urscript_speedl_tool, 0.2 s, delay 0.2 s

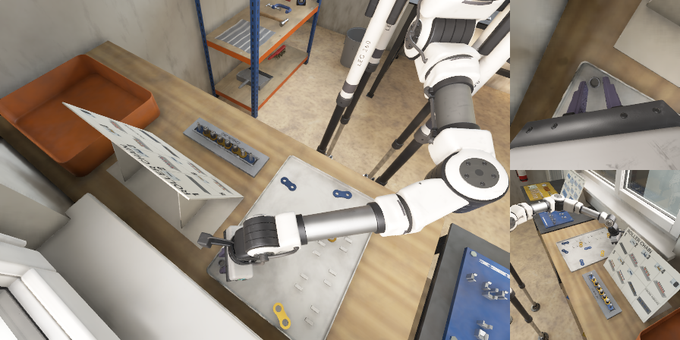R -77 645 109, -41 91 -5, -13 0 99, 29. Base. Camera 1473, 0 86 51, 100 0 0

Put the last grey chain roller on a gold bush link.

speedl(in_tool([0.000, 0.000, 0.000, 0.00, 0.00, 0.00]), a=5)
rq_move(255)
set_base([0.000, 0.000, 0.00])
